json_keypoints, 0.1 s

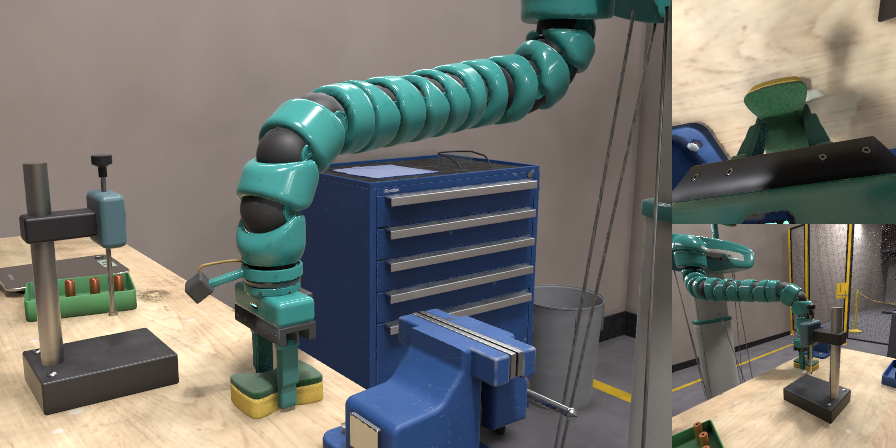R 763 -32 16, 0 1 -100, 0 -100 -1, 44. Camera 1131 670 371, -53 -82 -20, -84 54 -1
{"arm": {"points": [763.6, -32.1, 135.6, 763.3, 0.7, 15.8, 763.4, -63.7, 15.5]}}

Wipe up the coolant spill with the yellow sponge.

{"arm": {"points": [763.7, -45.1, 134.6, 763.6, -13.9, 14.7, 763.6, -75.6, 14.6]}}
